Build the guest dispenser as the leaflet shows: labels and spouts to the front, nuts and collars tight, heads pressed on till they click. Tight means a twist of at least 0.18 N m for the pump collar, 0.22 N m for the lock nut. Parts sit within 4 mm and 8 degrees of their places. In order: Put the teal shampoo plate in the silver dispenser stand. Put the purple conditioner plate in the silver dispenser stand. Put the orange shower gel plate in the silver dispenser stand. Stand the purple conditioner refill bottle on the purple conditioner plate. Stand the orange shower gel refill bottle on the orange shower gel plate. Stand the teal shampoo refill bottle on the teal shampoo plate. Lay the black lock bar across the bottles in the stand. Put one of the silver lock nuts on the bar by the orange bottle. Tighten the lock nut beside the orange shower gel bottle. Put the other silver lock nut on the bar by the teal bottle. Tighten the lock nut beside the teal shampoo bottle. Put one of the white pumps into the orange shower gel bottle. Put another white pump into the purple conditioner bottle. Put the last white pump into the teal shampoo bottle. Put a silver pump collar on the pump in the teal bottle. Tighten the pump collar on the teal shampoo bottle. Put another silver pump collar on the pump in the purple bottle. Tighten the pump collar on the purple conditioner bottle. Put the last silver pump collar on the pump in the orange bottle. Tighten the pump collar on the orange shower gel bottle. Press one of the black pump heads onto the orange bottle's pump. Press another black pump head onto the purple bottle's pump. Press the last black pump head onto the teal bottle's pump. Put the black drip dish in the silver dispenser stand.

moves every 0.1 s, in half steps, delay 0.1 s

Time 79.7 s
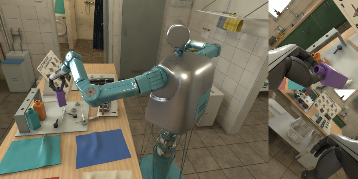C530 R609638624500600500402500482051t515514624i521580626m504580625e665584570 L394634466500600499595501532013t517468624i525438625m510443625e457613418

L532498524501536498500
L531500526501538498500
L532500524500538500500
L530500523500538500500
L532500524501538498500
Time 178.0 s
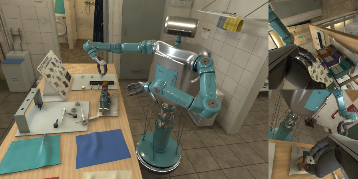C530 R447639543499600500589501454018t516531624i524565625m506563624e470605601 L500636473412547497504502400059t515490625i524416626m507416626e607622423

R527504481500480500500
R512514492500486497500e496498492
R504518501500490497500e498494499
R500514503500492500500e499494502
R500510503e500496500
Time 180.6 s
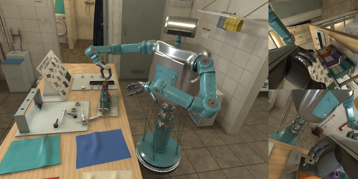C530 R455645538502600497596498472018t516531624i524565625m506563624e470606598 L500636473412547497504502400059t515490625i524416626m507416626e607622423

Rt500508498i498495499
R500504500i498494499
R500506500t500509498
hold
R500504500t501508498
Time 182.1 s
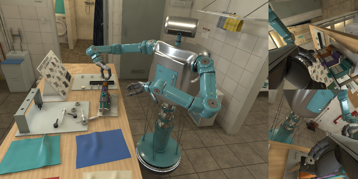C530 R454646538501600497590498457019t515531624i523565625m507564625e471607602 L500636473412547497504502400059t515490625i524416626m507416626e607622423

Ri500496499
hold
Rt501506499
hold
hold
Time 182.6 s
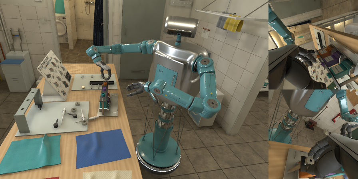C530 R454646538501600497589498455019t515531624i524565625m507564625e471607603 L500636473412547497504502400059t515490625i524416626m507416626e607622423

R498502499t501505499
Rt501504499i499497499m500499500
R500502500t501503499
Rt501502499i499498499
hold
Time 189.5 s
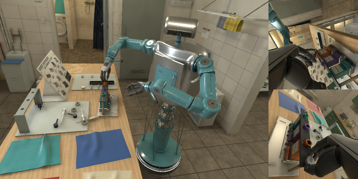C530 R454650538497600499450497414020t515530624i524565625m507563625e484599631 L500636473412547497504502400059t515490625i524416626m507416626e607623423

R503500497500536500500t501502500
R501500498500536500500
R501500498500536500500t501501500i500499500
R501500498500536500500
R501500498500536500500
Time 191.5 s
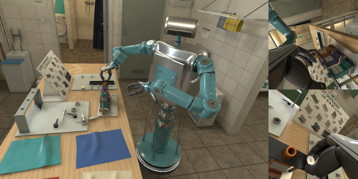C530 R455650538498600503402497522020t515529624i524564625m507564625e473614604 L500636473412547497504502400059t515490625i524416626m507416626e607623423

Rt501504499i500498500m500498500
Rt500501500i500499500m500499500
Rt500499500i500501500m500501500
Rt500499500
Rt500498500i500502500m500502500
Rt500498500i500503500m500503500
Rt500494500i500506500m500506500
Rt501492500i500507500m500508500
Ri500506500
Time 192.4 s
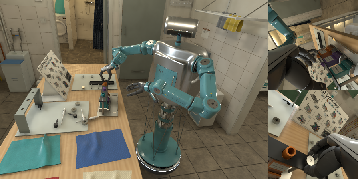C530 R455649539498600503402497522027t514526625i524568625m507568625e473614603 L500636473412547497504502400059t515490625i524416626m507416626e607623423

hold
Rt500499500
hold
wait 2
R498496499497486497500e502486520
R498494496494472495500e506478536
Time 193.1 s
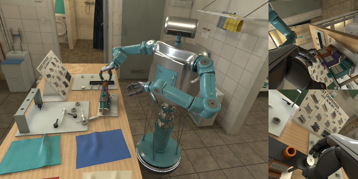C530 R455650539498600503402497522040t515519625i524574625m507574625e473614603 L500636473412547497504502400059t515490625i524416626m507416626e607623423

R498496499495464496500
R500500500498458499500
R500500500500444500500
R500500500500430500500
R500498500498422499500
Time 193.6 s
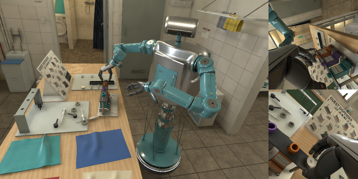C530 R455649538500600501401500486040t515519625i524574625m507574625e475608615 L500636473412547497504502400059t515490625i524416626m507416626e607623423

R499498502498420499500
R499500502498418499500
R500500500498418499500
R500498500497420500500
R497498500497420500500
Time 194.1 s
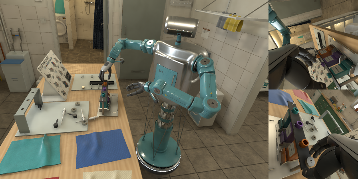C530 R455649538500600501436501423040t515519625i524574625m507574625e482600629 L500636473412547497504502400059t515490625i524416626m507416626e607623423

R497500500500420500500
R498500499500420500500
R500502500500418500500
R500500500500418500500
R500500500500418500500e471520450
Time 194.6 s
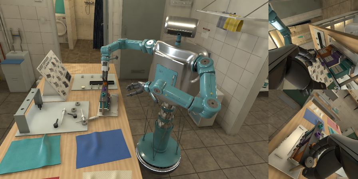C530 R454649538500600500504500400040t515519625i524574625m507574625e481601627 L500636473412547497504502400059t515490625i524416626m507416626e607623423

R501500498500418500500e471518442
R501500498500420500500
R500500500500420500500
R500500500502420501500
R501500498502422501500
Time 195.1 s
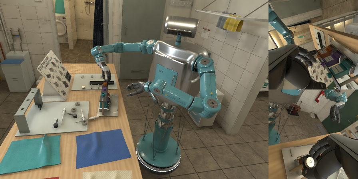C530 R455649538500600499570499429040t515519625i524574625m507574625e474607611 L500636473412547497504502400059t515490625i524416626m507416626e607622423

R500500500502436501500
R499502502502452501500
R500502503502474501500
hold
R500500500
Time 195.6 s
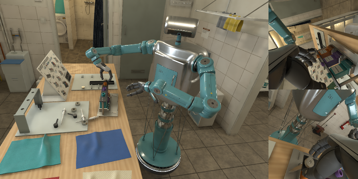C530 R455649538500600499596499472040t515519625i524574625m507574625e470608598 L500636473412547497504502400059t515490625i524416626m507416626e607622423

hold
hold
Rt500506500i500495500m500495500
hold
Rt500506500i500495500m500495500
Rt500505500i500494500m500495500
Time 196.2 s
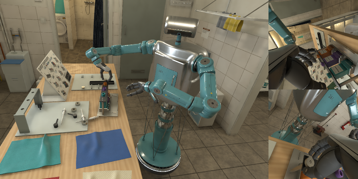C530 R455649538500600500596500472031t515524625i524570626m507570625e470608598 L500636473412547497504502400059t515490625i524416626m507416626e607622423

Rt500505500i500495500m500495500
Rt500505500i500494500m500495500
Rt500500499i500494500m500495500
Rt500499500i500494500m500495500
Ri500494500m499500500
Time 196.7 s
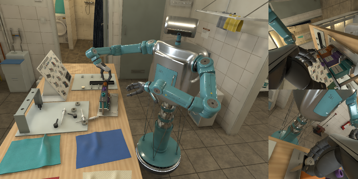C530 R455649538500600500596500472021t515527625i524562626m507563626e470608598 L500636473412547497504502400059t515490625i524416626m507416626e607622423

Rt500506499i499498499m499498499
Rt501517495i499494497m499494497
Rt502521493i498493496m500491496
Rt501516495i499493497m500493497
Rt501517495i498492498m500491497
hold
Rt501518494i498491497m499491496
Rt502519494
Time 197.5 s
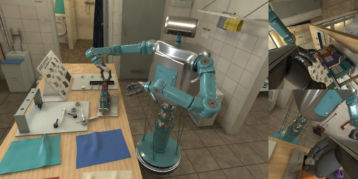C530 R455649538500600500596500472017t515529624i524560625m506562625e470608598 L500636473412547497504502400059t515490625i524416626m507416626e607622423

R500498500500502500500t502520494m499491496
R498498499500514500500
R500498497500528500500m500491496
R501500498500534500500t502521493i498490497m500490496e506494534
R500500500500536500500t502522492i498489496m500489495
R500500500500536500500
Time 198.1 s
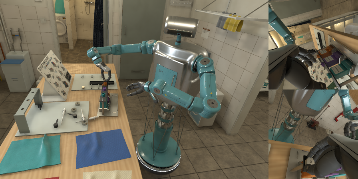C530 R455649538500600500589500454016t515530624i524560625m506562625e471608602 L500636473412547497504502400059t515490625i524416626m507416626e607623423

R500500500500536500500t502523492
R500500500500536500500
R498500499500536500500t502524491i498489496m500488495
R498500499500536500500
R498500499497536500500
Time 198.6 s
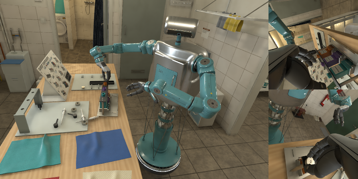C530 R455649538500600501569501427016t515530624i524560625m507562625e473607611 L500636473412547497504502400059t515490625i524416626m507416626e607623423

R500500500497536500500
R500498500500532500500
R500498500500520500500
hold
hold
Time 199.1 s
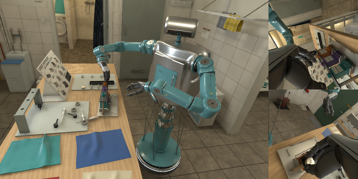C530 R455649538500600500548500412016t515530624i524560625m507562625e476605618 L500636473412547497504502400059t515490625i524416626m507416626e607623423

R498500499500516500500
R498500499500534500500
R500498500500540500500
R500500500500540500500
R500500500500540500500
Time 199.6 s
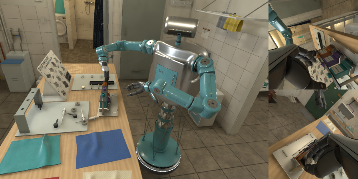C530 R455649538500600500527500404016t515530624i524560625m507562625e478604622 L500636473412547497504502400059t515490625i524416626m507416626e607623423

R500500500500540500500
R498500499500540500500
R498500499500540500500
R498500499500540500500
R498500499500540500500
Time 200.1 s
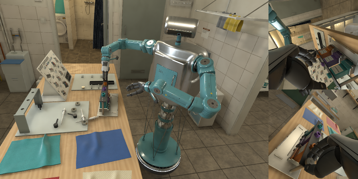C530 R455649538500600500491500400016t515530624i524560625m507562625e481601628 L500636473412547497504502400059t515490625i524416626m507416626e607623423

R498500499500540500500
R499500502500540500500
R499500502500542500500
R499500502500542500500
R499500502500540500500
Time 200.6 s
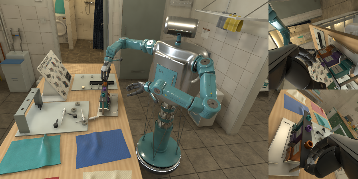C530 R455649538499600500455500411016t515530624i524560625m507562625e483600630 L500636473412547497504502400059t515490625i524416626m507416626e607623423

R499500502500540500500
R499502502500540500500m498487494
R499502502500540500500e490504487
R499502502500540500500
R499500502501542498500
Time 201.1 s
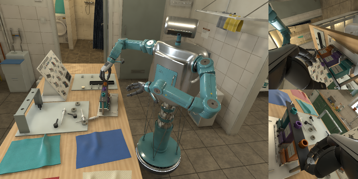C530 R455649538499600500426499433016t515530624i524560625m506562625e482601628 L500636473412547497504502400059t515490625i524416626m507416626e607623423

R499500502500542497500
R502500501500540500500
R502502501500540500500
R502502501500540500500
R502500501500540500500
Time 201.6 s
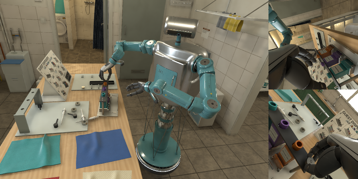C530 R455649538500600499406500465016t515530624i524560625m505562625e478605622 L500636473412547497504502400059t515490625i524416626m507416626e607623423

R502502501501540498500
R502502501501540498500
R502500501501540498500
R502500501500540500500
R500500500500536500500
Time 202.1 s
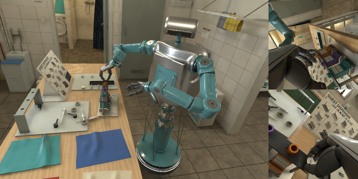C530 R454649538500600500400500501016t515530624i524560625m505562625e474610612 L500636473412547497504502400059t515490625i524416626m507416626e607623423

R500500500500522500500
hold
R502500501501502498500
hold
hold
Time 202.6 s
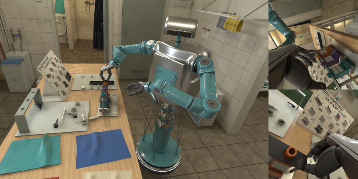C530 R454649538500600500401500515016t515530624i524560625m505562625e473612607 L500636473412547497504502400059t515490625i524416626m507416626e607623423

R502500501500508500500e498496493
R502500501500518500500e494492485
R502502501500530500500e489482475
R502502501500538500500e482458469
R502502501501542498500e480440465
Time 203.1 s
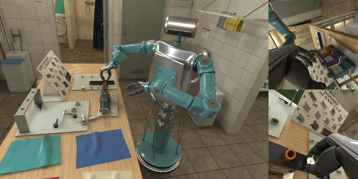C530 R454649538500600500405500531016t515531624i524560625m505562625e472610603 L500636473412547497504502400059t515490625i524416626m507416626e607623423

R502502501501542498500e483440465
R502502501500542500500e487446463
R503502503500544500500e491454464
R504502501500544500500e493462465
R503502500500542500500e496470468
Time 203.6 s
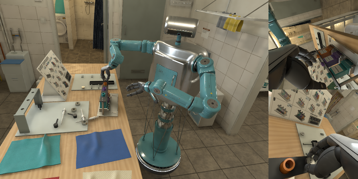C530 R454649538499600500424500565015t515531624i524560625m505562625e468596594 L500636473412547497504502400059t515490625i524416626m507416626e607622423

R502502501500534497500t501522492e496480476
R503502503500524497500e498486483
hold
R503502500500504500500
hold
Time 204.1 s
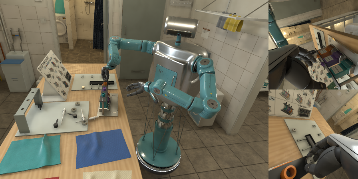C530 R454649538500600500440500580015t515531624i524560625m505561625e467591589 L500636473412547497504502400059t515490625i524416626m507416626e607623423

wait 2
R503502503t501512497i499494498m501494498
Rt501500500i500499500m500499500
Rt500499500i500501500m500501500
Rt500499500i499502500m499502500
Rt499499500i499502500m500502500
Rt499498500i500502500m500503500
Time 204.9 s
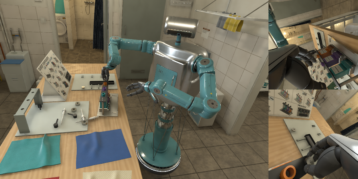C530 R455649538499600500441500581020t516528624i525562626m505563625e467591589 L500636473412547497504502400059t515490625i524416626m507416626e607623423

Rt499492500i500510500m500508500
Rt500489500i500513499m501510500
Rt500493500i499511499
Ri499504500
hold
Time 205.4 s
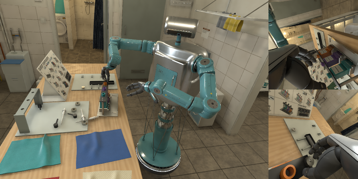C530 R455649538500600500441500580040t515519624i524575625m506573625e467591589 L500636473412547497504502400059t515490625i524416626m507416626e607623423

Ri500498500
hold
Ri500499500
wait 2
R500500500500482500500e502482504
R498500499500462500500e503464515
R498498499500442500500e506462531
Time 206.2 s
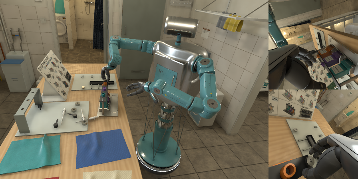C530 R455649538500600500434500575041t515519624i524574625m506574625e467590589 L500636473412547497504502400059t515490625i524416626m507416626e607623423

R500500500500426500500e509478552
R500498500500418500500
R502500501500418500500
R500500500500418500500
R497500500500418500500
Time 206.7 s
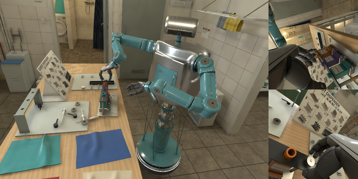C530 R455649538500600500401500516040t515519624i524574625m506574625e470585603 L500636473412547497504502400059t515490625i524416626m507416626e607622423

R499498502500416500500
R500498500498416499500
R500498500498416499500
R500500500498418499500
R500500500500418500500
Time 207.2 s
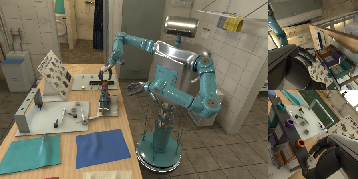C530 R455649538500600501418500443040t515519624i524574625m506574625e478588623 L500636473412547497504502400059t515490625i524416626m507416626e607622423

R499500502500418500500
R499500502498418499500
R497500500498420499500
R498500499500420500500
R500500500500420500500
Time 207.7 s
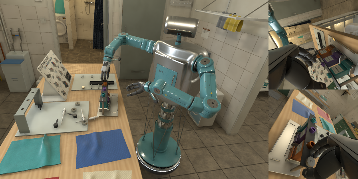C530 R455649538500600500478500403040t515519624i524574625m506574625e482590629 L500636473412547497504502400059t515490625i524416626m507416626e607622423

R500500500500418500500e475492464
R501500498500416500500e470490452
R500498497500416500500e468494442
R501502498500416500500e467498436
R501500498500416500500e468498429
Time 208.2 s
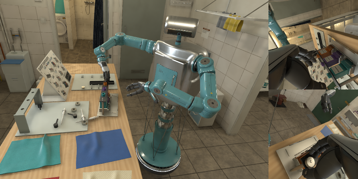C530 R455649538500600500550500413040t515519624i524574625m506574625e475589619 L500636473412547497504502400059t515490625i524416626m507416626e607622423

R500500500500416500500e470494423
R498500499500416500500e475494421
R500500500500416500500e480496424
R500500500502416501500e485500425
R500500500502416501500e489498429
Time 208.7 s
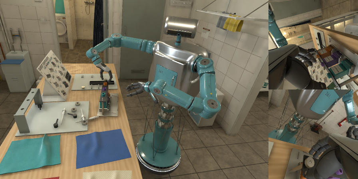C530 R455649538500600499596499473040t515519624i524574625m506574625e469588600 L500636473412547497504502400059t515490625i524416626m507416626e607623423

R500502500502418501500e492498431
R497500500502418501500e496496439
R498500499502416501500e500494448
R502500501502418501500e501494459
R500498500500430500500e502492473
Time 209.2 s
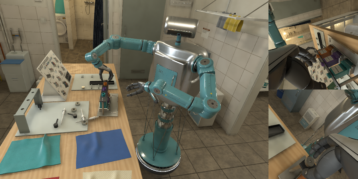C530 R455649538500600500588500547040t515519624i524574625m506574625e467587583 L500636473412547497504502400059t515490625i524416626m507416626e607623423

R500500500500448500500e503492484
R500502500502470501500
hold
hold
hold
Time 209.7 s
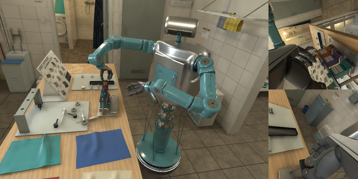C530 R455649538500600500569500573040t515519624i524574625m506574625e467586579 L500636473412547497504502400059t515490625i524416626m507416626e607622423

hold
Rt500504500i500496500m500496500
Rt500505500i500495500m500495500
Ri500495500
Rt500504500i500495500m500495500
Rt500503500i500495500m500495500
Rt500503500i500495500
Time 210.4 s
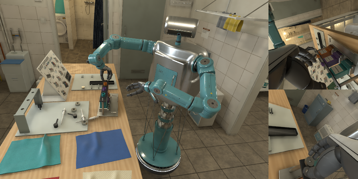C530 R455649538500600500569500572030t515523624i524569625m506569625e467586579 L500636473412547497504502400059t515490625i524416626m507416626e607623423

Rt500504500i500495500m500495500
Rt500504500i500495500m500495500
Rt500504500i500495500m500495500
Rt500501500i500498500m500499500
Rt501511497i499494498m500495498
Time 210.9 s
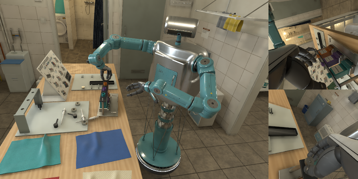C530 R455649538500600500569500572019t515528624i524562626m506562625e467586579 L500636473412547497504502400059t515490625i524416626m507416626e607623423

Rt502521493i498490496m500491495
Rt503526491i498488495m500489494
hold
Rt502525491i498487495m499488495
Ri497487496
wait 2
R500498500500510500500
R500498500500524500500
R502500501498542499500
R502500501497558500500
